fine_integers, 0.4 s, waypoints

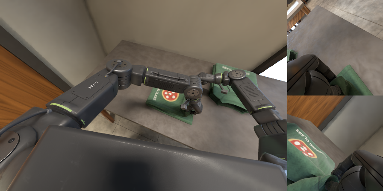R 549 -254 77, 10 41 -91, 23 88 42, 1, tips 15 32 104, 17 46 107, 2 45 107, -11 39 102, -23 39 92. L 345 -204 77, 5 19 -98, 25 95 19, 0, tips 11 -36 103, 14 -49 105, 3 -48 105, -11 -43 103, -24 -44 92. Base. Camera 120 8 584, 50 8 -86, 16 -99 0
54924,-25370,7678,3797,29935,6562,79,1523,3225,10353,1730,4638,10656,186,4491,10706,-1077,3867,10210,-2302,3950,9191,34469,-20435,7722,3965,30808,3025,0,1122,-3598,10272,1358,-4886,10528,282,-4755,10506,-1100,-4290,10278,-2356,-4364,9159,0,0,0

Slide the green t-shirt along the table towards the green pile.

54781,-25525,6140,3764,29814,6871,0,1614,5910,8959,1611,2616,9739,407,3299,10079,-1071,3843,10197,-2294,3947,9191,34279,-20674,6108,3952,30744,3202,0,1609,-6006,8968,1620,-3193,9841,348,-4050,10159,-1083,-4294,10243,-2352,-4359,9159,-3,-7,0
